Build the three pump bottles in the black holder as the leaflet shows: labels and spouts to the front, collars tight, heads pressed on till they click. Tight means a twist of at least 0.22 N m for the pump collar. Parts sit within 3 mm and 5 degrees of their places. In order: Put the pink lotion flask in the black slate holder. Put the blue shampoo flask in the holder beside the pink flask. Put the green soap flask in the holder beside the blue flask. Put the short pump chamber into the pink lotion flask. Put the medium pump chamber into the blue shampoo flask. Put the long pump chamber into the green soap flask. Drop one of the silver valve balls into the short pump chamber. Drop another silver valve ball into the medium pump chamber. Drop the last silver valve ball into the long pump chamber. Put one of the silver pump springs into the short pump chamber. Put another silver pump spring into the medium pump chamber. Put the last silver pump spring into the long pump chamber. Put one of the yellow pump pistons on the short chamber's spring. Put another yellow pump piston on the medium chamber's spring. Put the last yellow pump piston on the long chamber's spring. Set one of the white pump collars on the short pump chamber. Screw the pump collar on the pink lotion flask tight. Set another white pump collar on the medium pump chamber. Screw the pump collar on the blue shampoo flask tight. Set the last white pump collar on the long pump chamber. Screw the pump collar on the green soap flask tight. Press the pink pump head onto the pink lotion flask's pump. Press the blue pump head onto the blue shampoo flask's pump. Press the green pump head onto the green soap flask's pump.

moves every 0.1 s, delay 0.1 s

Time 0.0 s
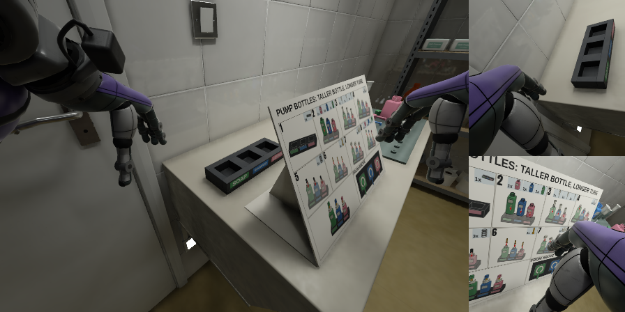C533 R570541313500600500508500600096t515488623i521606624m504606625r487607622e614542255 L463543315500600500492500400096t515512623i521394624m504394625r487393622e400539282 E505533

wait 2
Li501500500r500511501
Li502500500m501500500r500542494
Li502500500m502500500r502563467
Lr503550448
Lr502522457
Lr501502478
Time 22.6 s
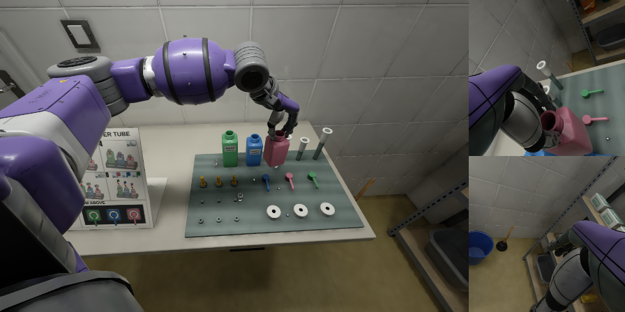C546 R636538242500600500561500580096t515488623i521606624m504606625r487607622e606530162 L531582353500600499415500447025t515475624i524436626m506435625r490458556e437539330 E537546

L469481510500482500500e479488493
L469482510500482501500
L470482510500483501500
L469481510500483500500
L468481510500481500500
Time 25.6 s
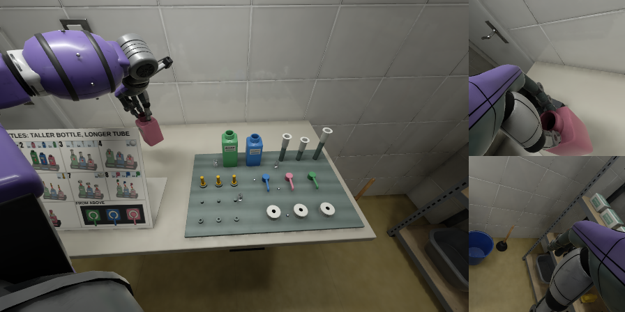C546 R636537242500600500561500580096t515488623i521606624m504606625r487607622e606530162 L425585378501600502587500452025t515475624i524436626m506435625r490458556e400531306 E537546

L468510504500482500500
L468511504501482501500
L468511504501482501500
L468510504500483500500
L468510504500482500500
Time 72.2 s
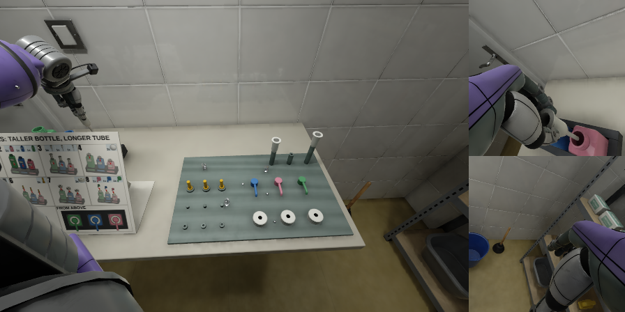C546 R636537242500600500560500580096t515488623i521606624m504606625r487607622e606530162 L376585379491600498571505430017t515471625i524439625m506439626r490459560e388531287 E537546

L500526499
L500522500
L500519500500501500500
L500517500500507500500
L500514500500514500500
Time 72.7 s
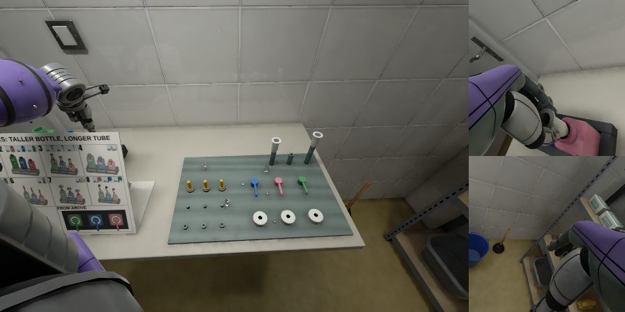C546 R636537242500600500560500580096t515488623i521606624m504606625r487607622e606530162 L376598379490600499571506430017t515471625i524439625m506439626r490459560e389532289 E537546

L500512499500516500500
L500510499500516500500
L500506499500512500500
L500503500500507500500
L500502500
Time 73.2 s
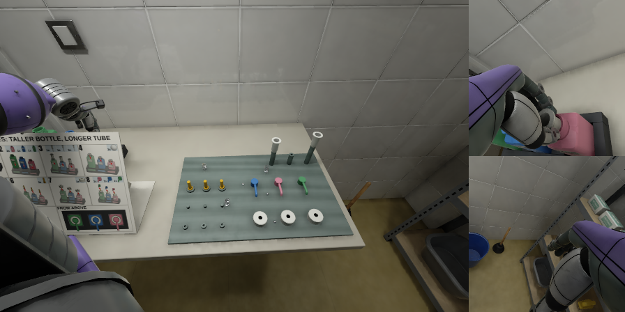C546 R636537242500600500561500580096t515488623i521606624m504606625r487607622e606530162 L376604379490599501550506414017t515471625i524440625m506439626r490459560e388531287 E537546

L500501500500501499500
hold
hold
L500502500t500496499m500503499
L500503500t500499500i500501500m500501500
L500504500t500501500i500499500m500499500
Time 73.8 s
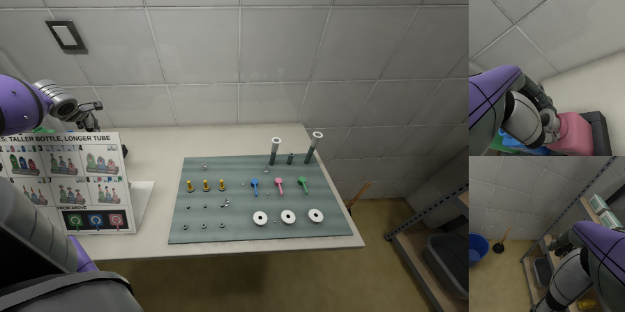C546 R636537242500600500561500580096t515488623i521606624m504606625r487607622e606530162 L376605379491600501547506412017t515471625i524439625m506439626r490459560e388531286 E537546

Lt500501500i500498500m500498500
L500500500t500502500i500497500m500497500
L500495500t500503500i500497500m500496501
L500489500t500506500i500494500m500492500r500500501
L500486500t500510500i500489500m500489500r500501503
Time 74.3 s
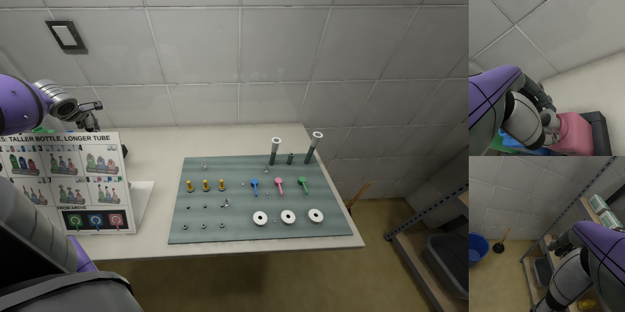C546 R636537242500600500561500580096t515488623i521606624m504606625r487607622e606530162 L376604379491600501547506412022t515474625i524436625m506436626r490459560e388531286 E537546

L500491499t500509499i500489500m500489499r500501504
Lr500501504
Lt500501500
L500500501
L503498500t500501500i499498500m500499500
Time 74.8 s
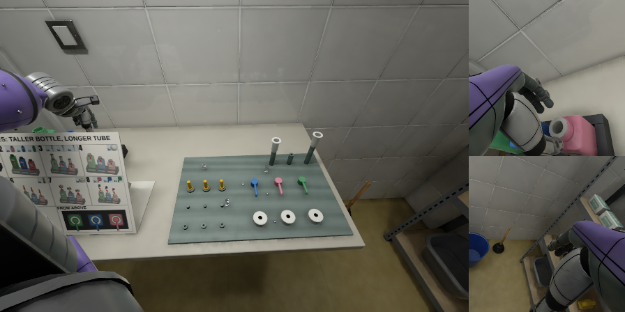C546 R636537242500600500561500580096t515488623i521606624m504606625r487607622e606530162 L376600379491600501547506412045t515484624i524424625m506423625r490460565e387530285 E537546

L516492499500502500500t500501500e498503495
L530488499500504500500
L544492498500508500500
L551499497500510499500
L554501497500512499500
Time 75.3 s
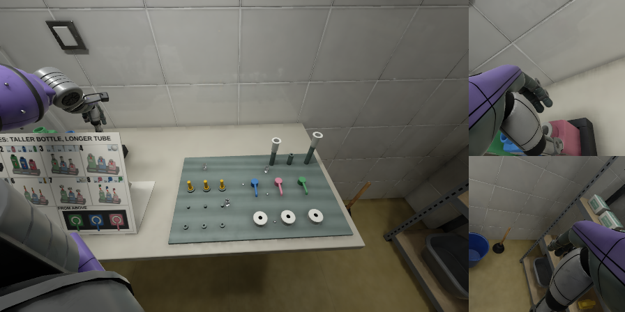C546 R636538242500600500561500580096t515488623i521606624m504606625r487607622e606530162 L388597379491600502541506409047t515484624i523422625m506422625r490460566e387531284 E537546

L554502498499514499500
L555501498499514499500
L555499497499514498500e505504511
L555498497499514498500
L554497498499514499500
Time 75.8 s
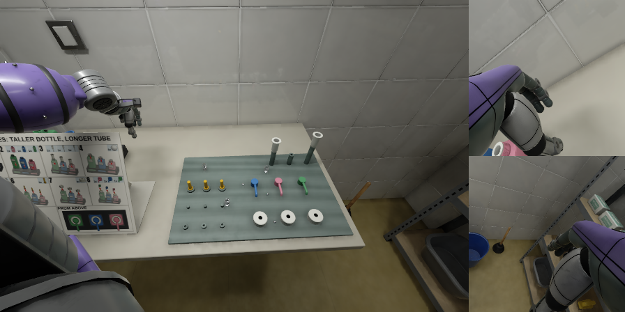C546 R636538242500600500561500580096t515488623i521606624m504606625r487607622e606530162 L418597377493600504518505402047t515484624i523422625m506422625r490460566e388531288 E537546

L555497498499514499500
L556497497499514499500
L555497497499514499500
L555497497499515498500
L556497498499515498500
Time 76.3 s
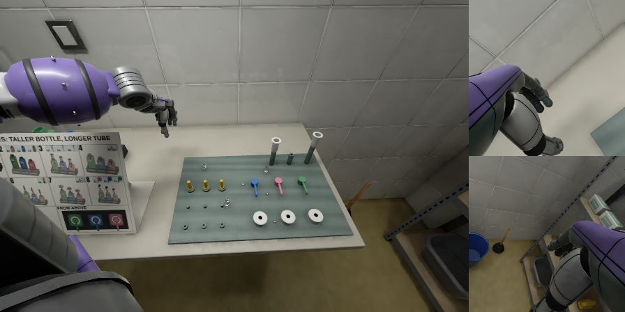C546 R636537242500600500561500580096t515488623i521606624m504606625r487607622e606530162 L448596376495600503491503400047t515484624i523422625m506422625r490460566e394532299 E537546

L555497498499514499500
L554497498499514499500
L555497497499514499500
L556496497500514499500
L554496498499514499500e531500525
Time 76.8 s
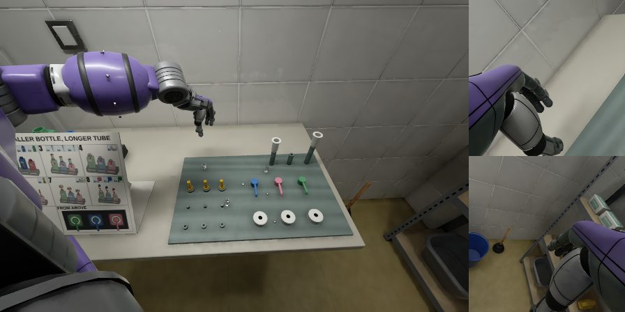C546 R636537242500600500561500580096t515488623i521606624m504606625r487607622e606530162 L479594374498600502464501407047t515484624i523422625m506422625r490460566e407534313 E537546

L556497498499514499500e534498525
L555496498500514499500
L556497497499514500500
L555497497499513500500
L556497497499512499500
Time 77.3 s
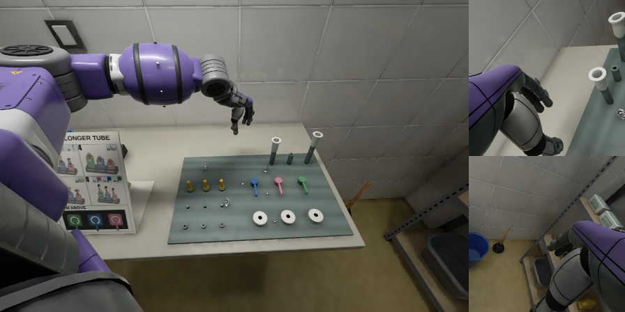C546 R636537242500600500561500580096t515488623i521606624m504606625r487607622e606530162 L509592373499600501441500419047t515484624i523422625m506422625r490460566e425533325 E537546

L553497498500510499500
L545497498500506499500e538498510
L536498498500504500500
L520498499
hold
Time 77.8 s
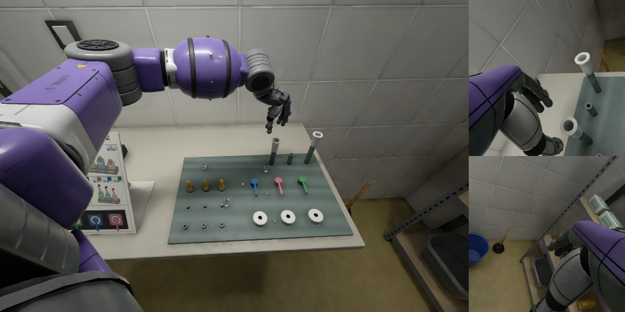C546 R636537242500600500561500580096t515488623i521606624m504606625r487607622e606530162 L534590371500600500430499429047t515484624i523422625m506422625r490460566e447534332 E537546

hold
hold
L500511500500500499500
L500522500
L499527500
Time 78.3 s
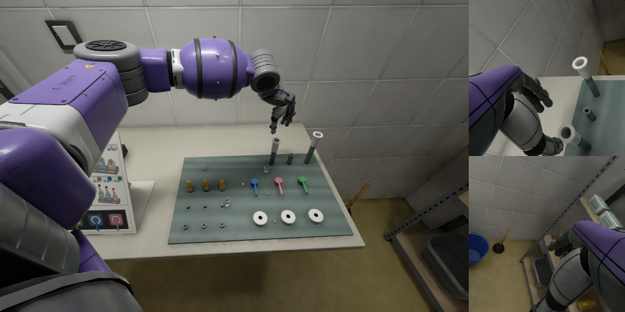C546 R636537242500600500561500580096t515488623i521606624m504606625r487607622e606530162 L537592371500600500429500430047t515484624i523422625m506422625r490460566e448535332 E537546

L499525501
L500522500
L500517500t500497500i500502500m500502500
L500513500t500495500i500504500m500505500
L499511500t500495500i500504500
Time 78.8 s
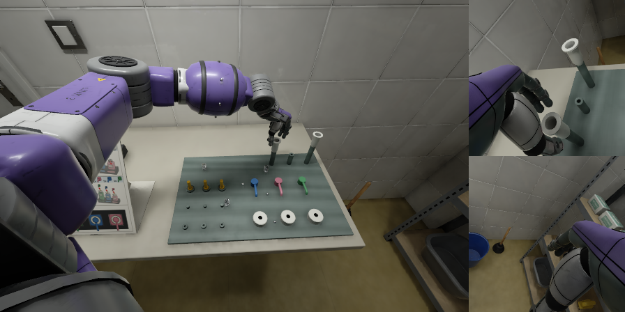C546 R636537242500600500561500580096t515488623i521606624m504606625r487607622e606530162 L537604371500600500429500430046t515484624i523423625m506423625r490460566e449540332 E537546

L499507500t500495500i500505500m500505500
L500502500t500496500i500504500m500504500
Lt500496500i500504500m500504500
Lt500496500i500504500m500504500
Lt500496500i500504500m500504500
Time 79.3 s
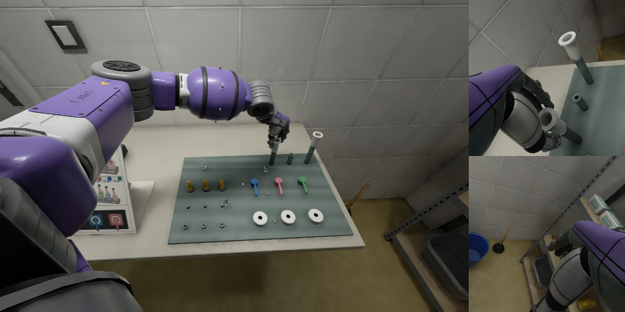C546 R636537242500600500561500580096t515488623i521606624m504606625r487607622e606530162 L537607371500600500429500430032t515477625i523430625m506430625r490460566e449542332 E537546

Lt500495500i500504500m500504500
Lt500495500i500504500m500504500
Lt500495500i500504500m500504500
Lt500495500i500504500m500505500
Lt500498499i500501500m501500500
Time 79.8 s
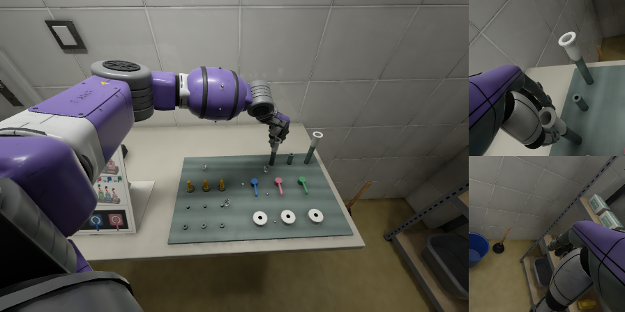C546 R636537242500600500561500580096t515488623i521606624m504606625r487607622e606530162 L537607371500600500429500430020t515471625i523435625m506436625r490460566e449542332 E537546

Lt501493498i500502499m500502499r500499499
Lr500500497
L500498500i500503499m500504498
L500488500m500504499r500500497e499491501
L500475500i499504499r500500497
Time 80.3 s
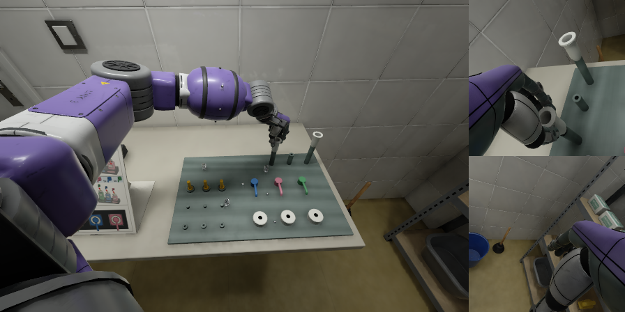C546 R636537242500600500561500580096t515488623i521606624m504606625r487607622e606530162 L537607371500600500429500430018t515469624i524436625m506436625r490460563e449542332 E537546

L500466500m500503499
L500463499r500499498
L500467500
L500475500
L500487500
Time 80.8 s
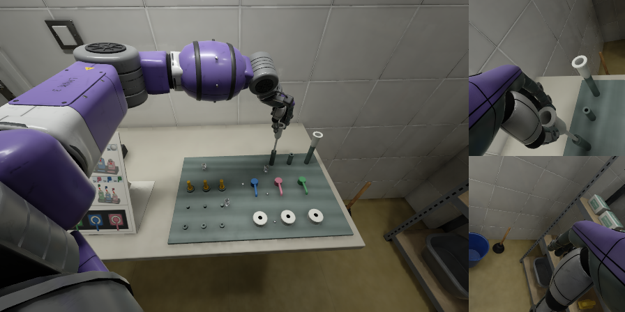C546 R636537242500600500561500580096t515488623i521606624m504606625r487607622e606530162 L537590371501600500429501430017t515469624i524436625m506437625r490459560e447534332 E537546

hold
hold
L486492501500495500500
L471484501500490500500e475490495
L458488501501486500500
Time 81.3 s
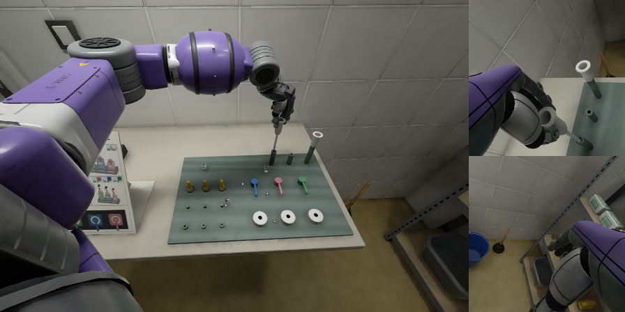C546 R636537242500600500561500580096t515488623i521606624m504606625r487607622e606530162 L534586371500600500431500428017t515469624i524436625m506437625r490459559e445532332 E537546

L449497501501483500500
L446500502500482500500
L444499502500482500500
L445498502500482500500
L445497502500482501500
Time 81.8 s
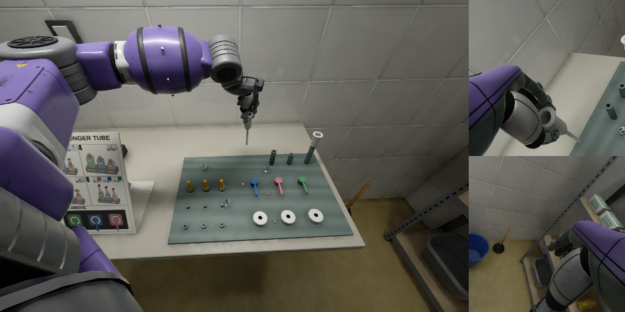C546 R636537242500600500560500580096t515488623i521606624m504606625r487607622e606530162 L508582372501600501456502410017t515469624i524436625m506437625r490459559e425531325 E537546

L446495501500482501500
L445495502500482501500
L445495502500482501500
L445494502500482501500
L446494502500482500500
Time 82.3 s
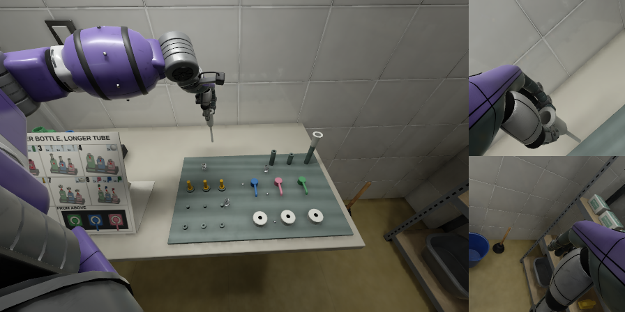C546 R636537242500600500560500580096t515488623i521606624m504606625r487607622e606530162 L478580373500600502489502401017t515469624i524436625m506437625r490459559e407531313 E537546

L445495502500482500500
L445495502500482501500
L446495501500482501500
L446494502500482501500e485504480
L445494502500482501500e487505481
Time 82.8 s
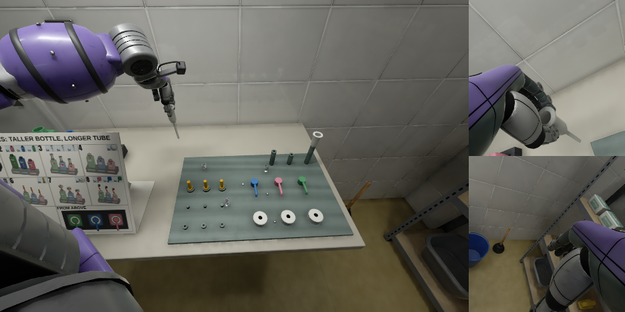C546 R636537242500600500561500580096t515488623i521606624m504606625r487607622e606530162 L448577374499600502523502403017t515469624i524436625m506437625r490459559e395531300 E537546

L446495502500482501500e489504483
L446494502501482501500
L447495502500482501500
L446495502500482501500
L446494502501482501500
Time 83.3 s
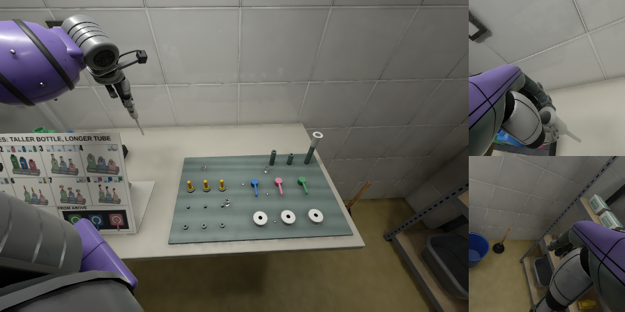C546 R636538242500600500560500580096t515488623i521606624m504606625r487607622e606530162 L417574376497600502555503417017t515469624i524436625m506437625r490459559e390533291 E537546

L445494502500482501500
L445495501500482501500
L446496502500482501500e500502500
L446496502501482501500e502503505
L447498502501482501500
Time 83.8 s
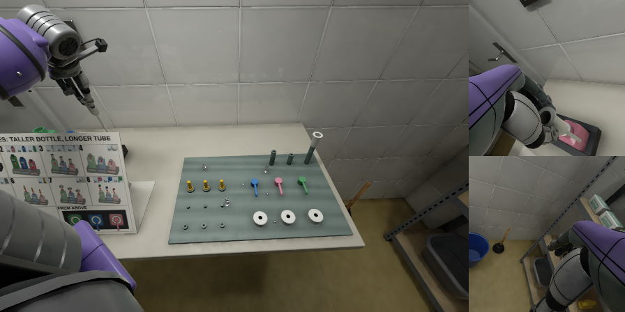C546 R636538242500600500561500580096t515488623i521606624m504606625r487607622e606530162 L390572376496600501578503437017t515469624i524436625m506437625r490459559e389533288 E537546

L446500502500482501500
L447500502500482502500
L455501502500485502500
L466502502500489501500
L482501502501494501500
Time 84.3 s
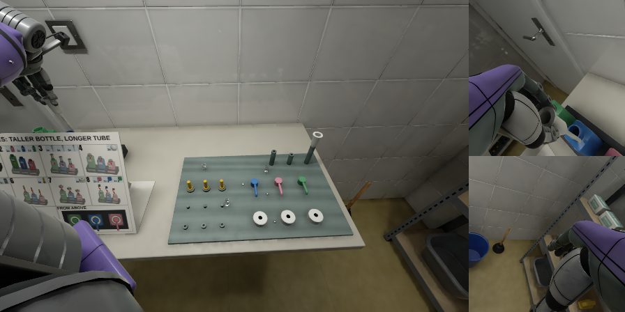C546 R636537242500600500561500580096t515488623i521606624m504606625r487607622e606530162 L359571377496600499595504469017t515469624i524436625m506437625r490459559e392532294 E537546

hold
hold
hold
hold
hold
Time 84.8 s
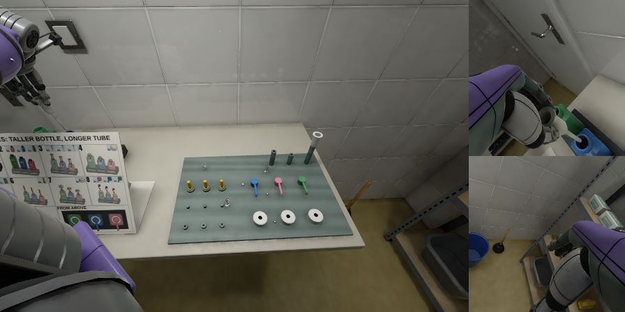C546 R636537242500600500561500580096t515488623i521606624m504606625r487607622e606530162 L354571377495600500596505474017t515469624i524436625m506437625r490459559e393531296 E537546

L500504501499500501500
L500510501498500501500
L501522501
L500533500
L500537500
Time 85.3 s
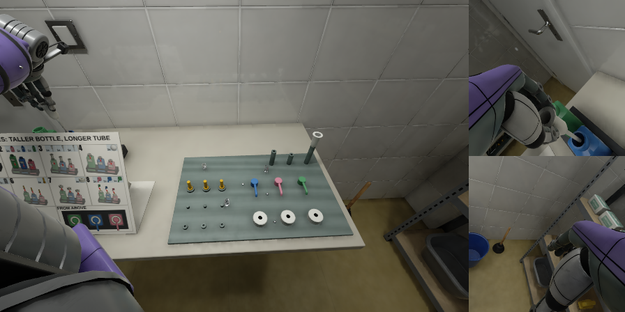C546 R636537242500600500560500580096t515488623i521606624m504606625r487607622e606530162 L354578378494600498596505474017t515469624i524436625m506437625r490459559e393532297 E537546

L500536500
L500528500
L500521500500501500500
L500516500500508500500
L500514499501514500500e491503488
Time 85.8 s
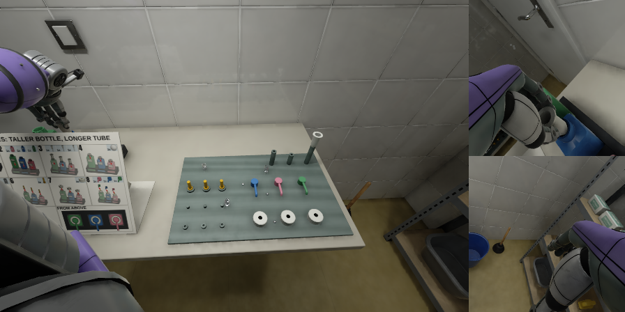C546 R636537242500600500561500580096t515488623i521606624m504606625r487607622e606530162 L354594378494600498596506472017t515469624i524436625m506437625r490459559e394533298 E537546

L500512499501516500500e490505485
L500509500500516500500e493503488
L500507500500512500500e495501492
L500505499500507500500e497500495
hold
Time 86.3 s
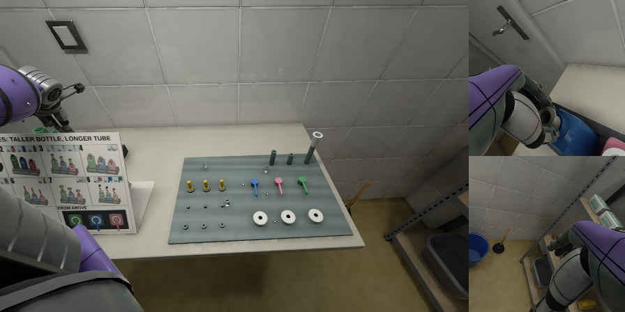C546 R636538242500600500560500580096t515488623i521606624m504606625r487607622e606530162 L354600378493600500586506449017t515469624i524436625m506437625r490459559e391534293 E537546

L500500500500501499500
hold
hold
L500501500t501496499i500502499
L500503500t500499500i500501500m500501500
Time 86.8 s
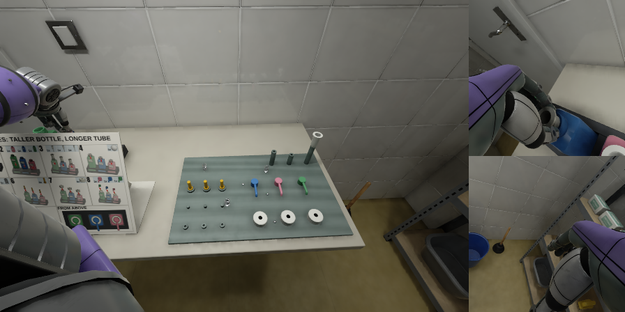C546 R636538242500600500561500580096t515488623i521606624m504606625r487607622e606530162 L354600378494600500585505447017t515469624i524436625m506437625r490459559e390534292 E537546

L500503500t500501500i500499500m500499500
L500503500t500501500i500499500m500498500
L500500500t500502500i500498500m500497500
L500494500t500503500i500497500m500496501
L499489500t500507500i500494500m500494501r500500501
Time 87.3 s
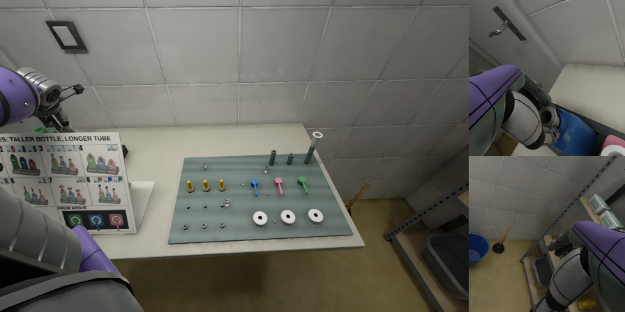C546 R636538242500600500561500580096t515488623i521606624m504606625r487607622e606530162 L354600378494600500585505447021t515471624i524434625m506435625r490459559e391534292 E537546

L500486499t500511500i500489500m500489500r500501504
L500491500i500492500m500491500r500501505
L500497500t500506500r500501504
Li500499500r500500503
hold
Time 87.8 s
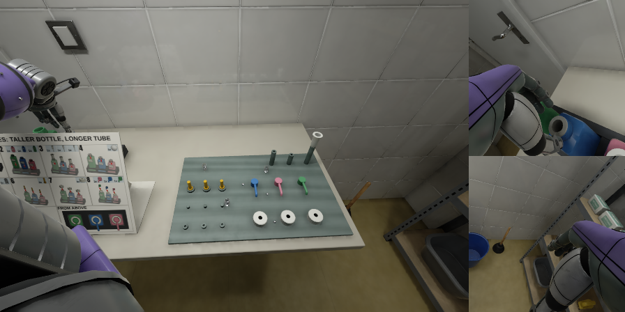C546 R636538242500600500561500580096t515488623i521606624m504606625r487607622e606530162 L354596378494600500585505447043t515482624i524424625m506424625r490460564e390534291 E537546

L502499500500501500500t500501500i500498500m500499500
L514493500500504500500t500501500
L528488499500507500500i500499500m500499500
L542491499500509500500
L550498499500511500500
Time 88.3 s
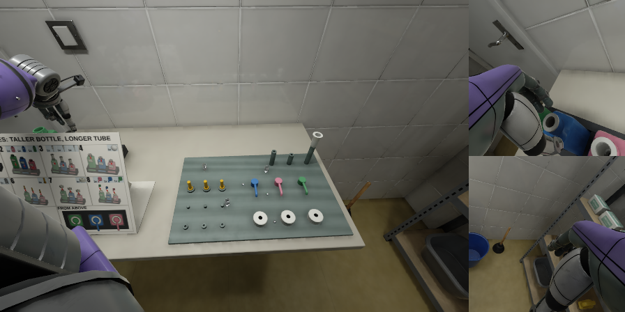C546 R636538242500600500561500580096t515488623i521606624m504606625r487607622e606530162 L361593378494600500581505442046t515484624i524422625m506423625r490460566e389533288 E537546

L553503499500513499500
L554504499499513499500e499502497
L555502499499513499500
L555500499500513499500
L554499499500513499500
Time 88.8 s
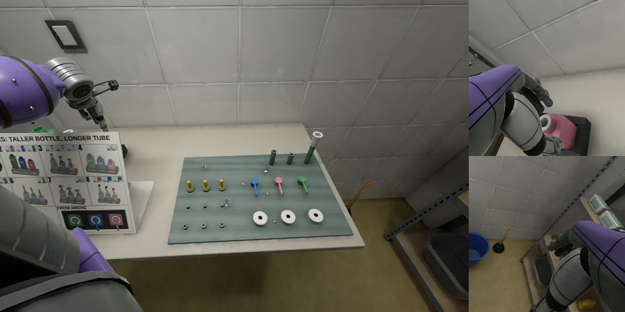C546 R636537242500600500561500580096t515488623i521606624m504606625r487607622e606530162 L390593377494600502566505425046t515484624i524422625m506423625r490460566e387532285 E537546

L554499499499512499500
L555498499499513499500
L555497499499513499500
L553498499499513499500
L554498499499513499500
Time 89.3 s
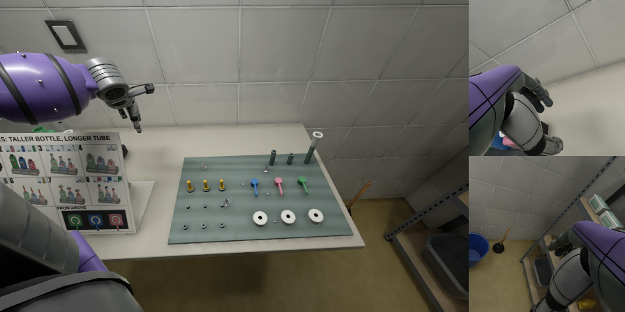C546 R636537242500600500561500580096t515488623i521606624m504606625r487607622e606530162 L422592376496600503544504410046t515484624i524422625m506422625r490460566e390532291 E537546

L555498499500513499500
L554498499500512499500
L553498499499512499500
L554497499499513499500
L555498499500513499500
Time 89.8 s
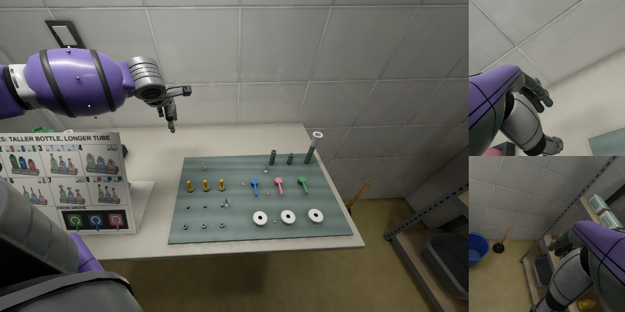C546 R636537242500600500561500580096t515488623i521606624m504606625r487607622e606530162 L453590375497600502521503402046t515484624i524422625m506422625r490460566e398532303 E537546

L553498499500512500500
L554498499500513500500e525499525
L554498500499513499500e528497524
L553497500499513499500e530498523
L554498498500513500500e532499522
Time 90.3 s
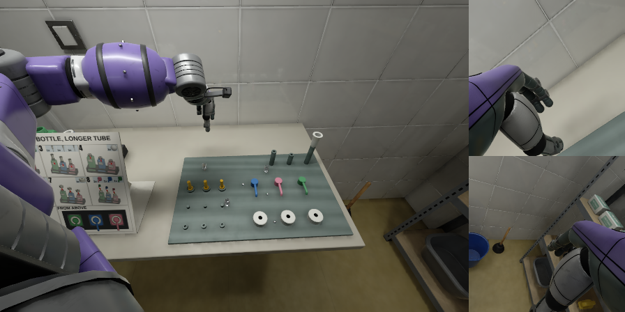C546 R636538242500600500561500580096t515488623i521606624m504606625r487607622e606530162 L482589375499600502497502400046t515484624i524422625m506422625r490460566e411532317 E537546

L555497499500513500500
L554497499500512499500
L555498499499513499500
L553498499500513499500
L555498499500513499500e541497513
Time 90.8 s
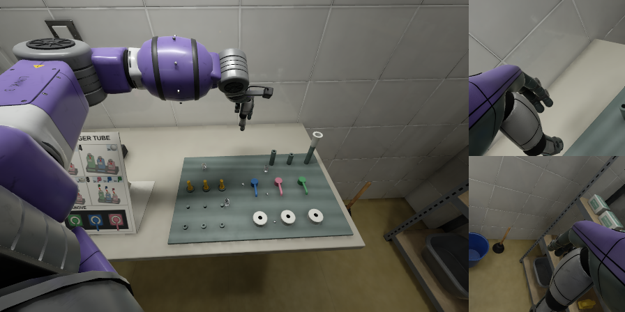C546 R636537242500600500561500580096t515488623i521606624m504606625r487607622e606530162 L512588374499600501473501404046t515484624i524422625m506422625r490460566e431532328 E537546

L555498499500513500500
L555497499500513500500
L554498499500512499500
L555497499500512499500
L554498499500513500500e546499500
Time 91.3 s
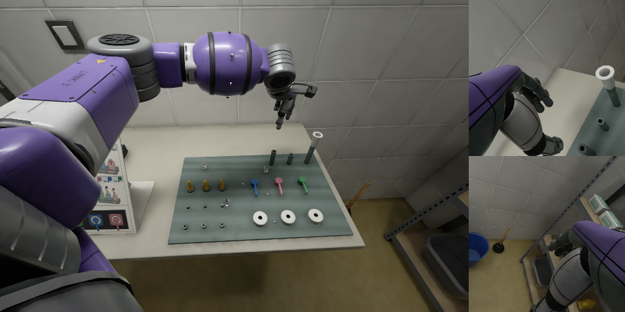C546 R636537242500600500561500580096t515488623i521606624m504606625r487607622e606530162 L542587374500600501451501413046t515484624i524422625m506422625r490460566e454532333 E537546

L555497499500513500500e547499496
L552497499500512499500e547502493
L544498499500510499500e541503491
L533499500500508499500e533503492
L518499500
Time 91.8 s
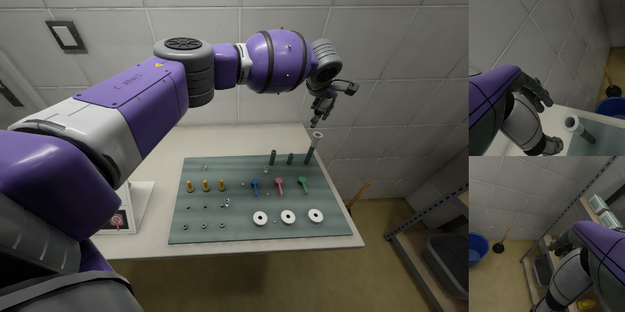C546 R636538242500600500561500580096t515488623i521606624m504606625r487607622e606530162 L569586373500600500433499426046t515484624i524422625m506422625r490460566e480533331 E537546

L506499500
L500499501501500500500
hold
hold
L500511500
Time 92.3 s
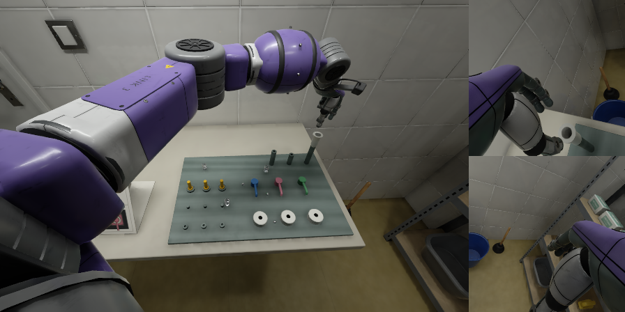C546 R636537242500600500561500580096t515488623i521606624m504606625r487607622e606530162 L572585373500600500431500428046t515484624i524422625m506422625r490460566e485533329 E537546

L499522500
L499527500
L500525500
L500522500
L500517500t500497500i500502500m500503500
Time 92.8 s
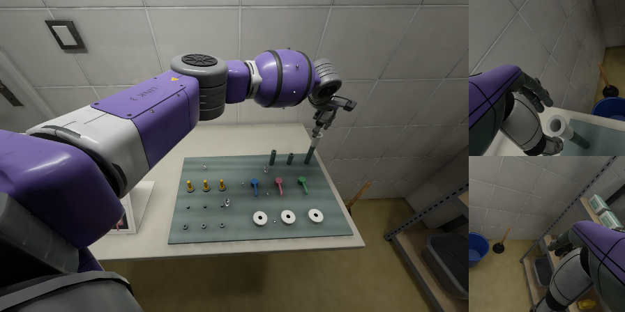C546 R636537242500600500561500580096t515488623i521606624m504606625r487607622e606530162 L572596373500600500431500428046t515484624i524422625m506422625r490460566e485538328 E537546

L500513500t500495500i500505500m500505500
L500511500t500495500m500505500
Lt500495500i500504500m500505500
L500502500t500496500i500504500m500505500
Lt500496500i500504500m500505500
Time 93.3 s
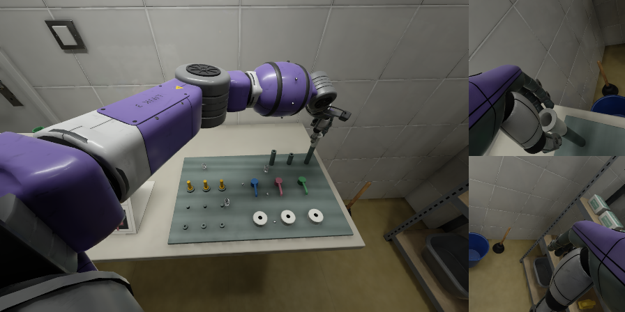C546 R636537242500600500561500580096t515488623i521606624m504606625r487607622e606530162 L572602373500600500431500428034t515478624i524428625m506429625r490460566e486542328 E537546

Lt500496500i500504500m500505500
Lt500495500i500504500m500505500
Lt500495500i500504500m500505500
Lt500495500i500504500m500505500
Lt500495500i500504500m500505500
